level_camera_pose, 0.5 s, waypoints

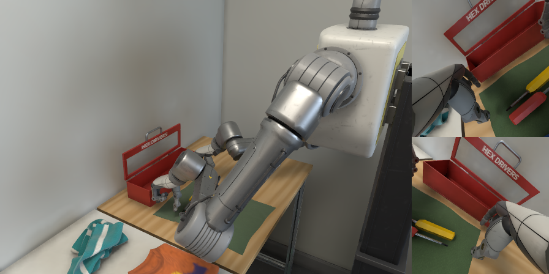R -9 718 1181, -1 100 0, -85 -1 53, 38, tips 13 15 134, 17 91 136, 7 47 80, -11 43 71. L -130 720 981, 0 100 1, 84 1 -54, 41, tips 12 -13 134, 17 -94 135, 6 -47 80, -10 -43 72. Base. Camera 1570, 0 42 91, 100 -1 0
R498680545499600500415499553038t500500500i500500500m500500500r500500500 L468680495500600501584501446041t500500500i500500500m500500500r500500500 B500500500

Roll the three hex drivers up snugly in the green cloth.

R496686547499600500416499554029t501503500i500490500r500500501 L466686497499600501584501446028t501493500i499514500m501500501
